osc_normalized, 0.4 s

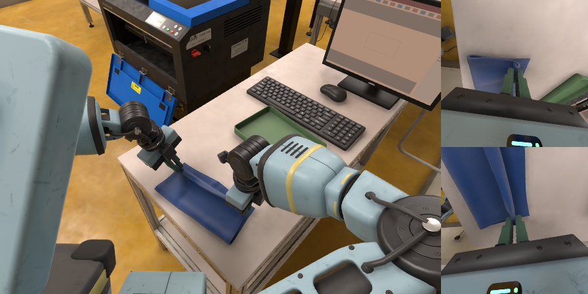R 423 -376 43, -1 -1 -100, 81 -59 0, 8. L 557 -181 44, 6 -35 -94, 78 -57 26, 7. Camera 90 -320 663, 66 1 -75, 1 -100 -1

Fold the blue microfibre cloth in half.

[0.040, -0.034, -0.054, 0.012, -0.010, 0.001, 0.88, 0.036, -0.035, -0.054, 0.001, 0.007, 0.000, 0.88]
